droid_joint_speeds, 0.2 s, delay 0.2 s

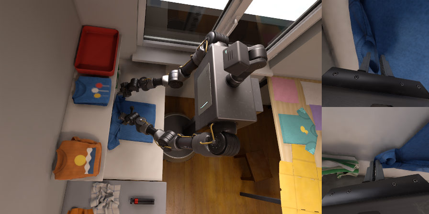R joints 16 -6 5 53 1 -33 151, 602 -207 27, 59 6 -81, -33 93 -17, 4. L joints 25 -5 -46 46 -3 -39 -62, 559 6 27, 45 -19 -87, -81 33 -49, 27. Torso joints 944. Base. Camera 443 387 1434, -12 -34 -93, -99 -4 14

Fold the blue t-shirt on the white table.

[0.00, 0.00, 0.00, -0.01, 0.00, 0.00, 0.00, 0.94, 0.08, -0.08, 0.01, -0.23, 0.00, 0.12, 0.00, 0.88, 0.000, 0.000, 0.000, 0.00]
